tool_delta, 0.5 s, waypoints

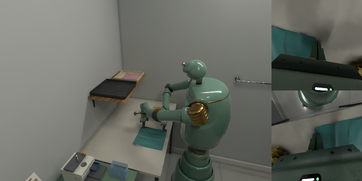R 224 993 1231, -2 100 -3, -30 -4 -95, 2. L 42 995 1288, -6 100 -2, 30 4 95, 2. Base. Camera 1010, -1 43 90, 100 3 0

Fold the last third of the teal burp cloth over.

R499505476502499500501 L501494475498500501501 B500500500
